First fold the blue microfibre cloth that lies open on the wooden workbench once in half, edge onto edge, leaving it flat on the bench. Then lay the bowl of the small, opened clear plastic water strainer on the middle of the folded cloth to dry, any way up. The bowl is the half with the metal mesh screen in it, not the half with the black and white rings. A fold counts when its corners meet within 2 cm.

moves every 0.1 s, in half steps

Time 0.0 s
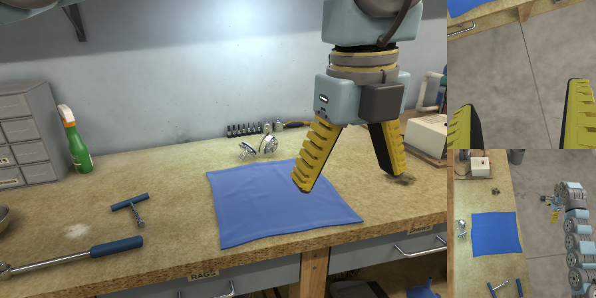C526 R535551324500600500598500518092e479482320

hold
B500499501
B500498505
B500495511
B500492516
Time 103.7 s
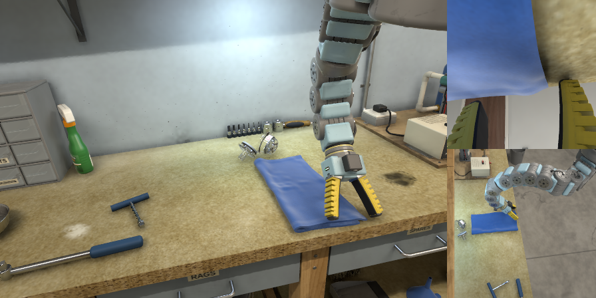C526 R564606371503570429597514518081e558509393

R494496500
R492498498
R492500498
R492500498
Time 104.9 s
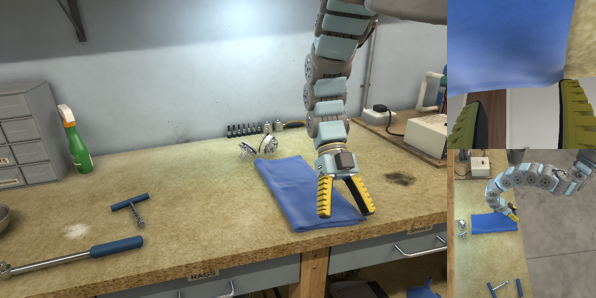C526 R559604370503570429597514518081e556507392

R492498498
R492498498
R494500498
R494500498
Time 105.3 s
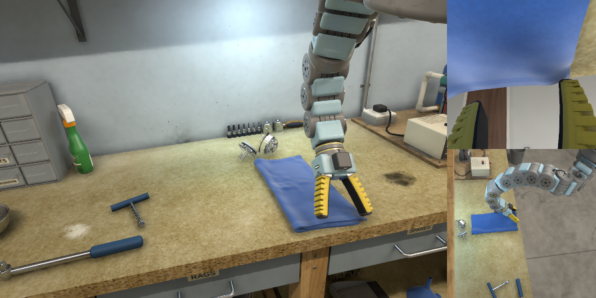C526 R557604370503570429597514518081e555506392

R494500498
hold
hold
hold
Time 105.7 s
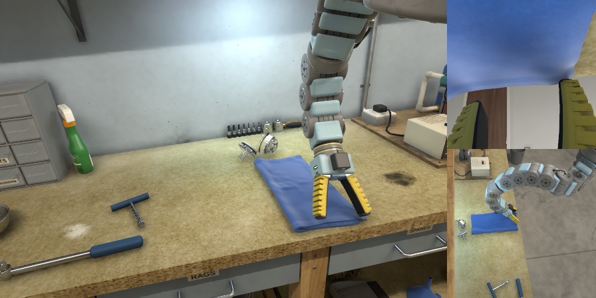C526 R556604370503570429597514518081e554506392

R502492502500500500503
R502484502500500500494
R504482504
R506484506500500498481
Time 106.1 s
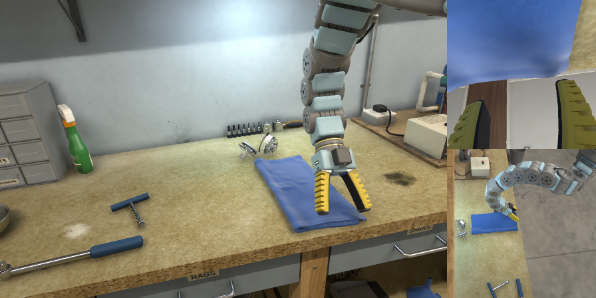C526 R557601371503570429597514518069e555504392

R510484508
R514484508498500496490
R520488508
R520492508500498496493
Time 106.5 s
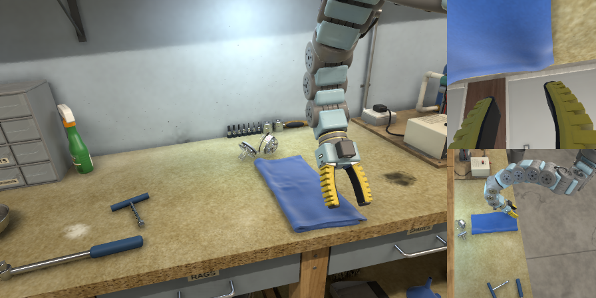C526 R561598372505570429598511518050e557502392

R520496508
R514498508500500498500
R510498506500500498500
hold
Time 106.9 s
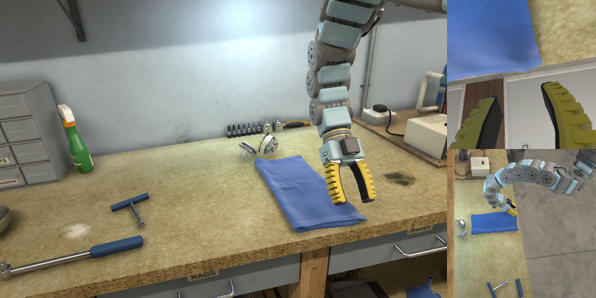C526 R563597374506570429598510519050e558501392

hold
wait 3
R498500500 B499499500
R496500500
R496500500 B498499500
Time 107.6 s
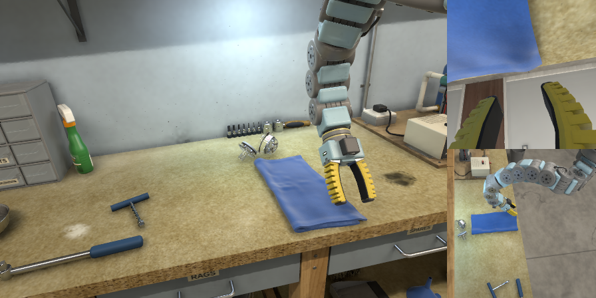C526 R563597374507570429598510519050e558501392

R494500498 B497498500
R492502498 B497497500
R490500500 B497497500
R490500498 B496497500
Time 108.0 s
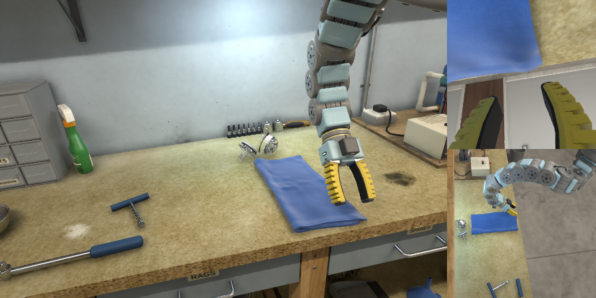C526 R563597374507570429598510519050e558501393

R490500498 B496497500
R488500498 B496496500
R486500498 B495496500
R488500496 B494496500
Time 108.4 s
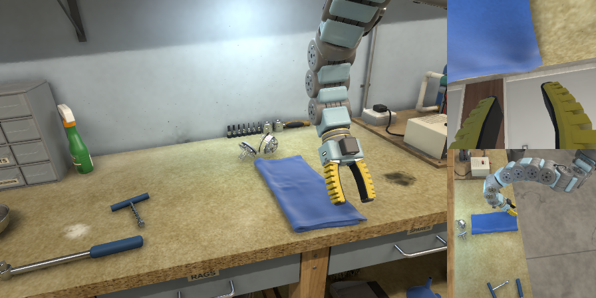C526 R563597374507570429598510519050e559501393

R486500496 B494495500
R484500498 B494494500
R484500496 B493494500
R482500496 B493495500
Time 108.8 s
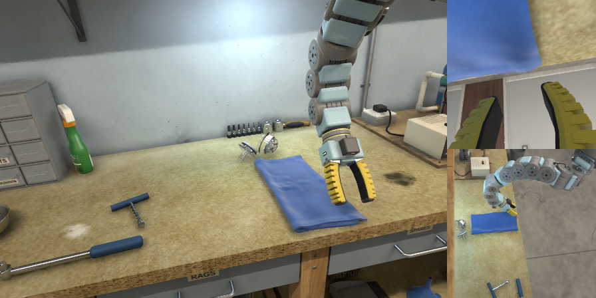C526 R563597374507570429598510519050e560501393

R480500496 B493494500
R478500496 B492493500
R480500496 B491493500
R480500494 B491493500
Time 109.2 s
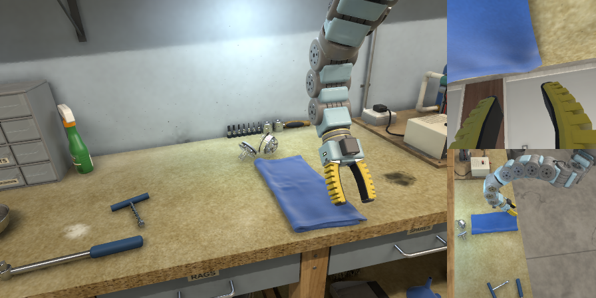C526 R563597374507570429598510519050e562501394

R478500494 B492493500
R476500494 B491492501
R474498496 B490492501
R476500494 B490492500
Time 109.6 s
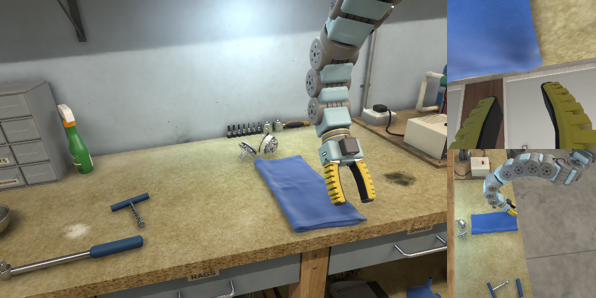C526 R563597374507570429598510519050e563501394

R474500494 B490491500
R472500494 B489491500
R472500494 B489491500
R472500494 B489491500
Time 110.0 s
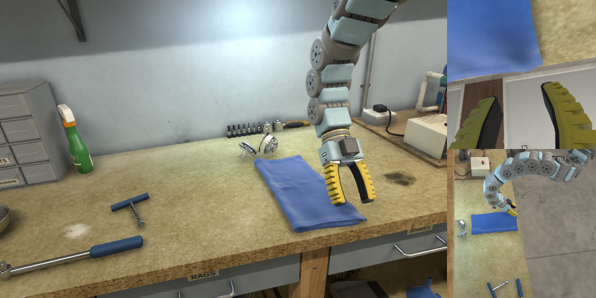C526 R563597373507570429598510519050e565501395

R470498496 B489491500
R472500492 B489490500
R470500496 B488490500
R470500494 B487490500
